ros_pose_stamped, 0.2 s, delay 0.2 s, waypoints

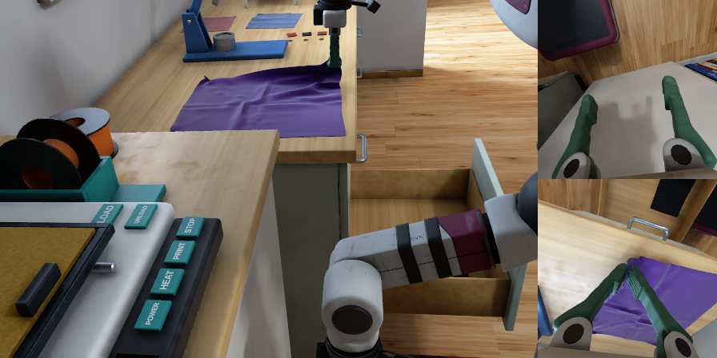R 328 -502 823, 4 -5 -100, -3 100 -5, 1. L 284 212 592, 0 0 -100, 0 100 0, 100. Camera 276 648 1239, 17 -83 -53, -99 -14 -9
right_pose: {position: {x: 0.3280, y: -0.5019, z: 0.8228}, orientation: {x: -0.014, y: 0.999, z: -0.025, w: 0.018}}
right_gripper: {position: 0.0015}
left_pose: {position: {x: 0.2836, y: 0.2124, z: 0.5915}, orientation: {x: 0.000, y: -1.000, z: 0.000, w: 0.000}}
left_gripper: {position: 0.1000}

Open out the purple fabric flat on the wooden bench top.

right_pose: {position: {x: 0.3168, y: -0.4229, z: 0.8628}, orientation: {x: -0.030, y: 0.999, z: -0.036, w: 0.024}}
right_gripper: {position: 0.0004}
left_pose: {position: {x: 0.2844, y: 0.2121, z: 0.5914}, orientation: {x: 0.000, y: -1.000, z: 0.000, w: 0.000}}
